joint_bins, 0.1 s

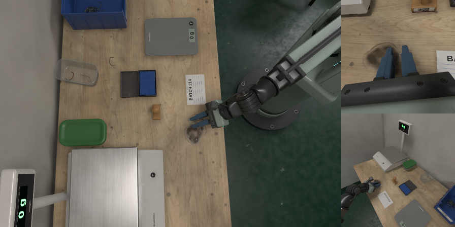R joints -80 96 25 29 -24 -49 -149, 235 689 28, 43 67 -61, 84 -54 0, 18. Camera 186 893 1035, 14 -16 -98, -73 -68 1

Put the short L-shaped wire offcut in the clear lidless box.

128 127 128 128 128 129 128 49
